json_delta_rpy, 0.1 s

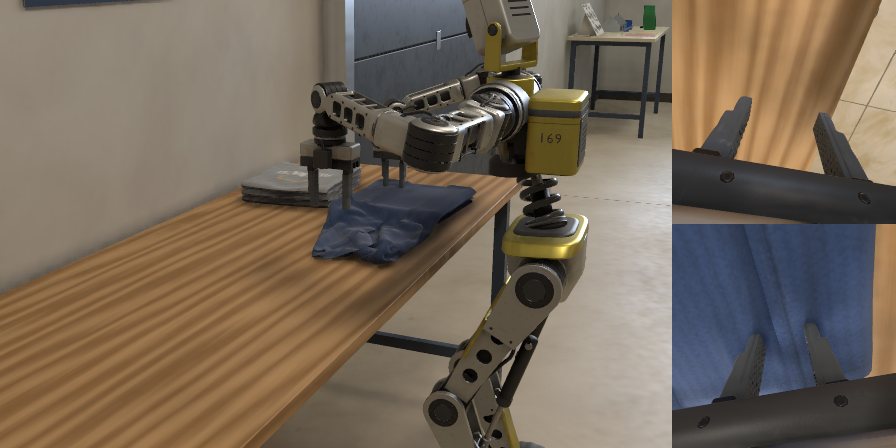R 428 -373 859, 0 0 -100, 100 -6 0, 38. L 322 373 1003, 1 1 -100, -100 6 -1, 60. Base. Camera -310 1917 1457, 36 -89 -29, -93 -37 -1

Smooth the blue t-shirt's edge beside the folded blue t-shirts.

{"right": {"position": {"x": 1.2, "y": -0.1, "z": 0.1}, "grip": 0.30}}
